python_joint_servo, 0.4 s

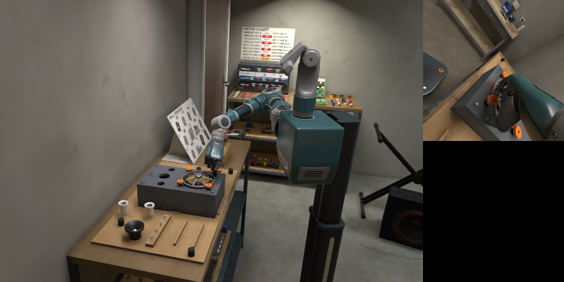R joints 84 100 -100 132 108 -48 -65, 326 -250 140, 17 -2 -99, 14 99 0, 12, tips 18 28 107, 18 64 108, 7 45 63, -10 43 56, -22 42 51. Torso joints 759. Base. Camera 469 1100 836, -9 -92 -37, -100 8 2
arm.servo_j([1.459, 1.741, -1.744, 2.313, 1.884, -0.844, -1.131])
arm.gripper.move(0.012)
arm.move_thumb(0.018, 0.028, 0.107)
arm.move_index(0.018, 0.064, 0.108)
arm.move_middle(0.007, 0.045, 0.063)
arm.move_ring(-0.010, 0.043, 0.056)
arm.move_little(-0.022, 0.042, 0.051)
torso.move(0.759)
base.move(0.000, 0.000, 0.000)

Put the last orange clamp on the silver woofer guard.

arm.servo_j([1.459, 1.734, -1.742, 2.310, 1.881, -0.842, -1.124])
arm.gripper.move(0.000)
arm.move_thumb(0.017, 0.034, 0.104)
arm.move_index(0.019, 0.056, 0.104)
arm.move_ring(-0.011, 0.044, 0.055)
arm.move_little(-0.021, 0.042, 0.051)
